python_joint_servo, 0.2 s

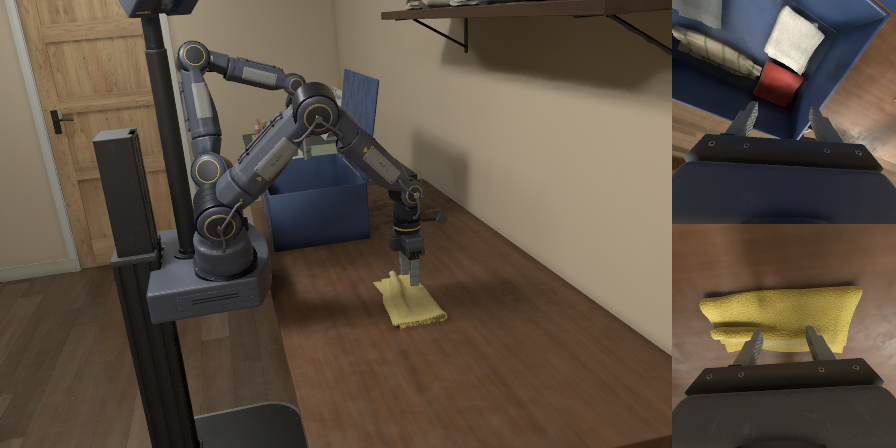R joints 1 44 -6 93 -24 44 13, 508 -243 71, 0 0 -100, 0 -100 0, 62. L joints -14 -2 -23 109 -22 71 18, 348 331 287, 0 0 -100, 34 -94 0, 75. Torso joints 545. Base. Camera 73 -1558 711, 18 93 -33, 97 -22 -8
right.servo_j([0.015, 0.776, -0.102, 1.620, -0.415, 0.762, 0.218])
right.gripper.move(0.062)
left.servo_j([-0.243, -0.030, -0.401, 1.896, -0.377, 1.234, 0.309])
left.gripper.move(0.075)
torso.move(0.545)
base.move(0.000, 0.000, 0.000)

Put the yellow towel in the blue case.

right.servo_j([0.028, 0.817, -0.102, 1.585, -0.415, 0.751, 0.211])
